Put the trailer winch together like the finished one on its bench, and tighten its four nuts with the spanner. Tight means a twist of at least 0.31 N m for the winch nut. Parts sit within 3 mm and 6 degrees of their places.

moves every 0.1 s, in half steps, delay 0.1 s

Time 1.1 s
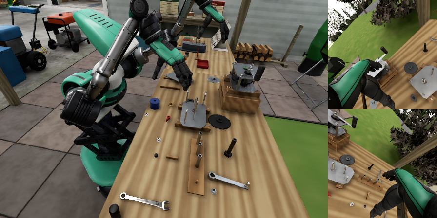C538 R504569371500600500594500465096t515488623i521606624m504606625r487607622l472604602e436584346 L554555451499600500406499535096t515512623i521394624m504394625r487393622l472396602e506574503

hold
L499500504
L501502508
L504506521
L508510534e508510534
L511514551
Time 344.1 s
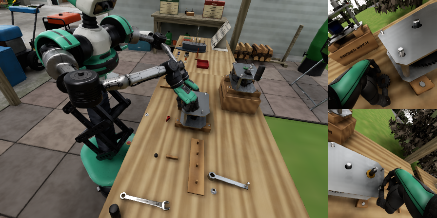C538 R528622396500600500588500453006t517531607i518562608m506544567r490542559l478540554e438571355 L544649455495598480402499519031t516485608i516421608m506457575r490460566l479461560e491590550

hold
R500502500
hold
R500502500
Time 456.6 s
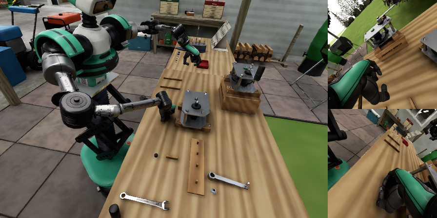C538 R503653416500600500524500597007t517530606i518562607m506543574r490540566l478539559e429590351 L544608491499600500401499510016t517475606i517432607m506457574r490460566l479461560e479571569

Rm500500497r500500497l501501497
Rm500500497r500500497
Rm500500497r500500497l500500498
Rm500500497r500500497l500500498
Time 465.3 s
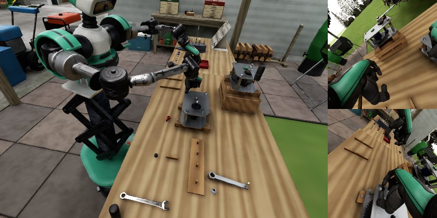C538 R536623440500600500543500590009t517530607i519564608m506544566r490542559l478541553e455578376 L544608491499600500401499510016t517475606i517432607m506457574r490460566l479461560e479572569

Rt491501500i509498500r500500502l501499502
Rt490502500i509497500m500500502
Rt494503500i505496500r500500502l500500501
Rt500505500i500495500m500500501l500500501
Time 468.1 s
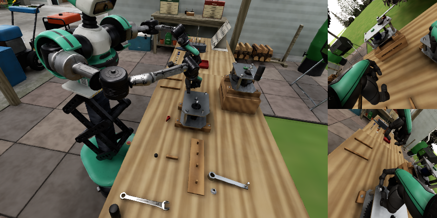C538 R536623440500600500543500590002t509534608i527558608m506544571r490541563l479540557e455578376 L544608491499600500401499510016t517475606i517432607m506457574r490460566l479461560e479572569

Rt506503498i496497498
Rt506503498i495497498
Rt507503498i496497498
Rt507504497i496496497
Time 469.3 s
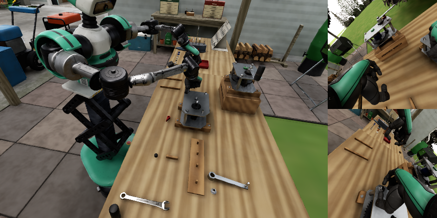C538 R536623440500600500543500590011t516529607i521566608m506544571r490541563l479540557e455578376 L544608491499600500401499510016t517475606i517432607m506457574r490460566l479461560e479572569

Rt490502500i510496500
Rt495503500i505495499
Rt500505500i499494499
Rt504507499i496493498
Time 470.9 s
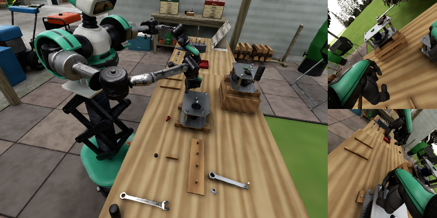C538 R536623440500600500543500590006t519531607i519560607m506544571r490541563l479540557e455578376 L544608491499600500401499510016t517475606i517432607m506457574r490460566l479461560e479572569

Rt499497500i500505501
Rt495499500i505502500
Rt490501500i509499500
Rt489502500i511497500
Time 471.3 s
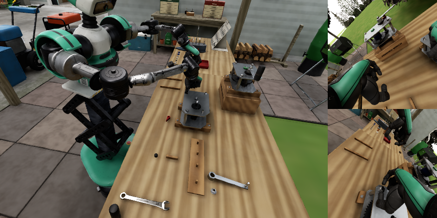C538 R536623440500600500543500590011t514529607i523566608m506544571r490541563l479540557e455578376 L544608491499600500401499510016t517475606i517432607m506457574r490460566l479461560e479572569

Rt492503500i507496500
Rt498504500i502494499
Rt503506499i497493498
Rt505507499i496493498
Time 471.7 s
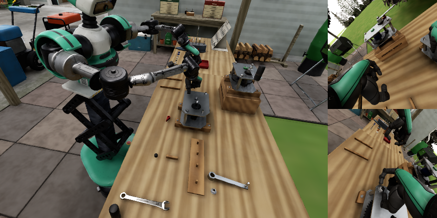C538 R536623440500600500543500590003t507533607i528559607m506544571r490541563l479540557e455578376 L544608491499600500401499510016t517475606i517432607m506457574r490460566l479461560e479572569

Rt505505499
Ri498498500
Rt505503498i497498499
Rt506503498i496498498
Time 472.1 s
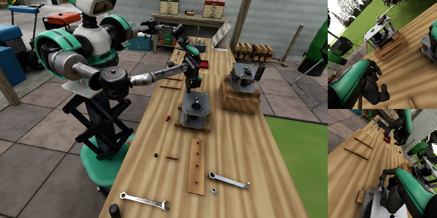C538 R536623440500600500543500590002t509534607i526557608m506544571r490541563l479540557e455578376 L544608491499600500401499510016t517475606i517432607m506457574r490460566l479461560e479572569

Rt507503498i496499498
Rt507503497i496498498
Rt507503497i496497498
Ri497497498
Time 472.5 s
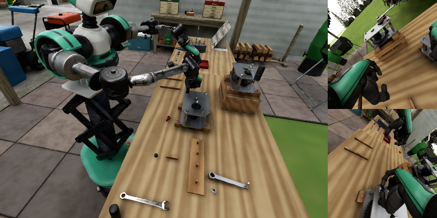C538 R536623440500600500543500590004t515533608i521560608m506544571r490541563l479540557e455578376 L544608491499600500401499510016t517475606i517432607m506457574r490460566l479461560e479572569

Rt504504498i498497499
Rt502498499i499503500
Rt502497499i499506501
Rt500497500i499507501
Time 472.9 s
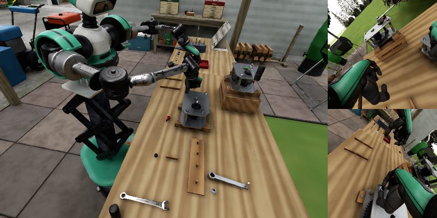C538 R536623440500600500543500590008t519530607i518562608m506544571r490541563l479540557e455578376 L544608491499600500401499510016t517475606i517432607m506457574r490460566l479461560e479572569

R500500500t497498500i503504500
Rt492500500i508500500
Rt489501500i511497500
Rt490502500i509496500
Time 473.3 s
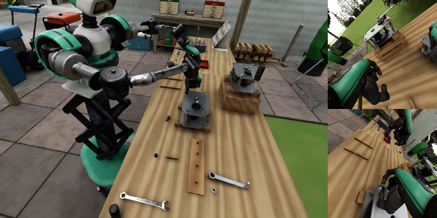C538 R536623440500600500543500590010t511529607i526565608m506544571r490541563l479540557e455578377 L544608491499600500401499510016t517475606i517432607m506457574r490460566l479461560e479572569

Rt495503500i503495500
Rt501506499i498494499
Rt504508499i495493498
Rt505506499i496494498
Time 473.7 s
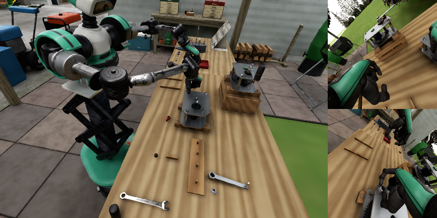C538 R536623440500600500543500590003t508534607i528559608m506544571r490541563l479540557e455578376 L544608491499600500401499510016t517475606i517432607m506457574r490460566l479461560e479572569

hold
Rt506504498i497496498
Rt506503498i496496498
Rt507503498i495497498
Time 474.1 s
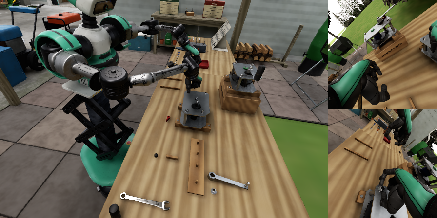C538 R536623440500600500543500590004t510533608i526559609m506544571r490541563l479540557e455578376 L544608491499600500401499510016t517475606i517432607m506457574r490460566l479461560e479572569

Rt507504497i495497497
Rt507504497i496496497
Rt506504497i496495497
hold
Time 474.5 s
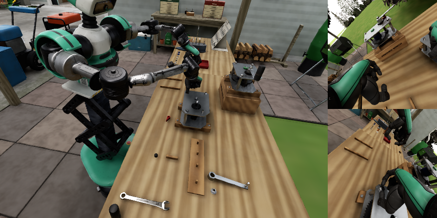C538 R536623440500600500543500590006t517532608i520562609m506544571r490541563l479540557e455578376 L544608491499600500401499510016t517475606i517432607m506457574r490460566l479461560e479572569

Rt502499499i498500499
Rt501498499i499503500
Rt501497499i499505500
Rt499498500i502504500
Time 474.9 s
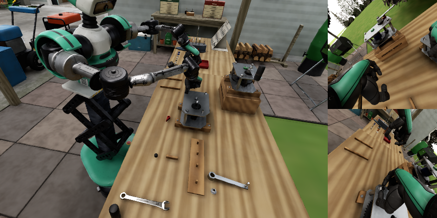C538 R536624440500600500543500590009t519530607i518563608m506544571r490541563l479540557e455578376 L544608491499600500401499510016t517475606i517432607m506457574r490460566l479461560e479572569

Rt494499500i506501500
Rt490501500i510498500
Rt489502500i510496500
Rt493503500i506496500
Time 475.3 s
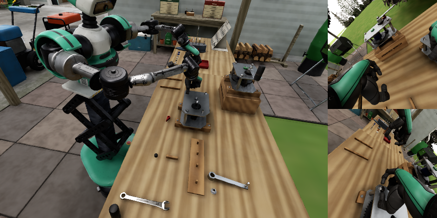C538 R536623440500600500543500590010t511529607i526565608m506544571r490541563l479540557e455578376 L544608491499600500401499510016t517475606i517432607m506457574r490460566l479461560e479572569

Rt499505500i500494499
Rt503507499i496493498
Rt505507499i496493498
Rt505505499i497496499
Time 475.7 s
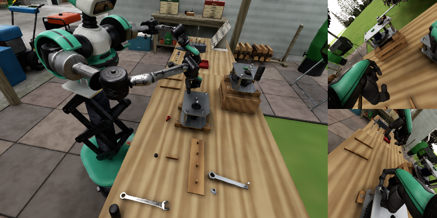C538 R536623440500600500543500590001t508534607i527557607m506544571r490541563l479540557e455578376 L544608491499600500401499510016t517475606i517432607m506457574r490460566l479461560e479572569

Rt505503499
Rt505503498i497498499
Rt506503498i497499499
Rt505503498i496500499
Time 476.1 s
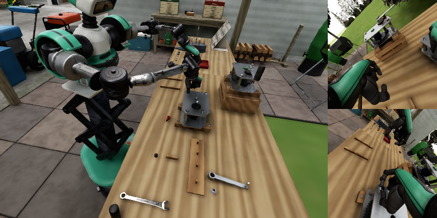C538 R536623440500600500543500590001t511534607i525557607m506544571r490541563l479540557e455578376 L544608491499600500401499510016t517475606i517432607m506457574r490460566l479461560e479572569

Rt507503498i496500499
Rt507503498i496499499
hold
Rt505503497
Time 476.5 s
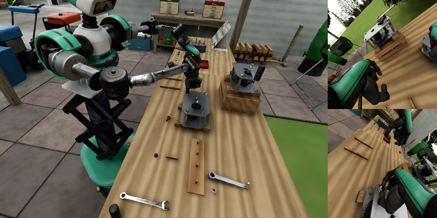C538 R536623440500600500543500590004t516533608i519559607m506544571r490541563l479540557e455578376 L544608491499600500401499510016t517475606i517432607m506457574r490460566l479461560e479572569

Rt503497499i499504501
Rt503496499i499507501
Rt501496499
Rt496498500i504504501
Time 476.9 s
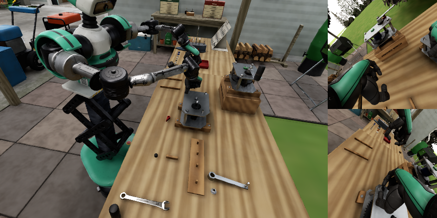C538 R536623440500600500543500590010t519529607i518565608m506544571r490541563l479540557e455578376 L544608491499600500401499510016t517475606i517432607m506457574r490460566l479461560e479572569

Rt491500500i509500500
Rt488502501i510497500
Rt491503500i507496499
Rt496504500i502495500
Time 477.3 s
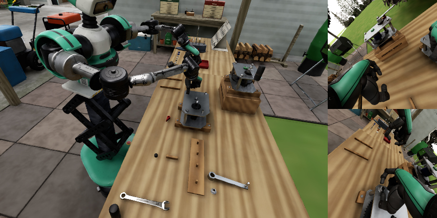C538 R536623440500600500543500590008t507530607i529563608m506544571r490541563l479540557e455578376 L544608491499600500401499510016t517475606i517432607m506457574r490460566l479461560e479572569

Rt502506499i498493499
Rt505508498i496493498
Rt505505499
Rt505504499i497496498
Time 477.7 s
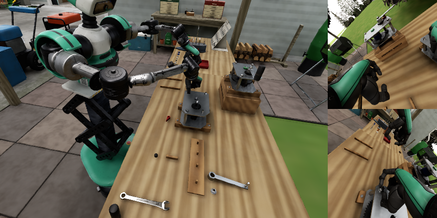C538 R536623440500600500543500590003t508534607i528559608m506544571r490541563l479540557e455578376 L544608491499600500401499510016t517475606i517432607m506457574r490460566l479461560e479572569

Rt506504498i497497498
Rt506503498i497498499
Rt506503498i496499499
Rt507503498i496498499
